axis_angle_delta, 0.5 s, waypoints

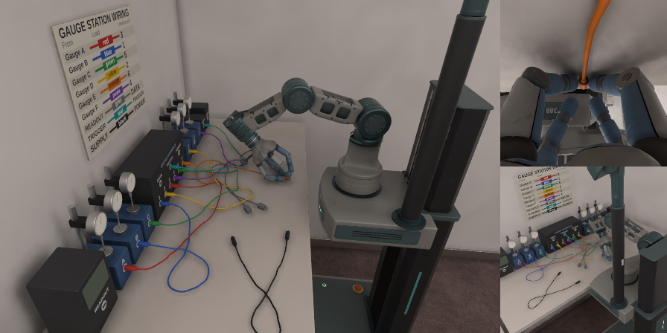R 292 -121 886, -73 16 -67, -61 -59 53, 27, tips 0 -22 156, 22 0 157, 0 24 158, -24 0 157. Base. Camera 287 956 1566, 11 -85 -52, -99 -13 0

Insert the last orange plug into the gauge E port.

position: 0.0 0.0 -0.6; rotation: -0.52 -0.80 0.29 0.2; gripper: 3.0; thumb: 0.0 -0.4 0.2; index: 0.5 0.0 0.2; middle: 0.0 -0.1 0.0; ring: 0.1 0.0 0.0
